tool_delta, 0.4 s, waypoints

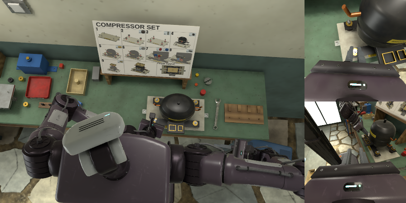R 274 1149 171, -88 40 23, 26 0 97, 24. L 17 1283 337, 21 76 62, 94 1 -33, 12. Base. Camera 1339, 0 95 32, 100 0 0

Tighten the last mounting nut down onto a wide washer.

R500500500 L501500500477500526488 B500500500
